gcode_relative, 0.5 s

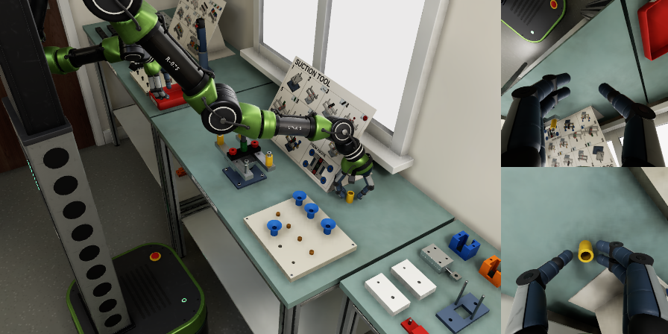R 614 -479 33, 0 1 -100, -63 77 0, 34, tips 0 -26 145, 12 25 146, -12 25 146. L 319 164 188, 26 -6 -97, 68 72 14, 42, tips 0 30 145, 12 -29 146, -12 -29 146. Base. Camera -213 -1152 970, 43 64 -63, 83 -56 -1

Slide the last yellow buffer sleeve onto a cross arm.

T1 G91 G1 X0.1 Y0.1 Z1.1 A0.0 B0.0 C0.0 S19.9
T1 M100 (thumb) 0.0 6.8 0.0
T1 M100 (index) 0.0 -8.7 0.1
T1 M100 (middle) 0.0 -7.0 0.0
T2 G91 G1 X0.0 Y0.0 Z0.0 A0.0 B0.0 C0.0 S42.0
